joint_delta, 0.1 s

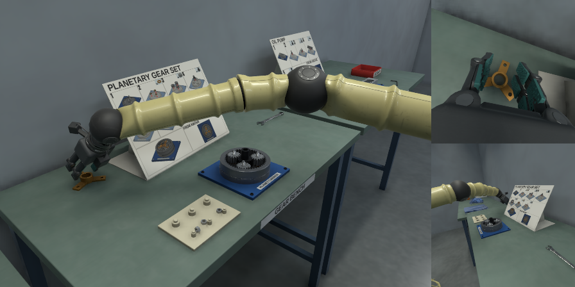R joints 99 -7 65 44 76 54 65, 1088 191 48, 69 -3 -73, -4 -100 0, 50. Torso joints 537. Base. Camera 292 634 530, 53 -72 -44, -81 -59 0

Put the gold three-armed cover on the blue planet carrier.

R495499494501493497506500 B500500500
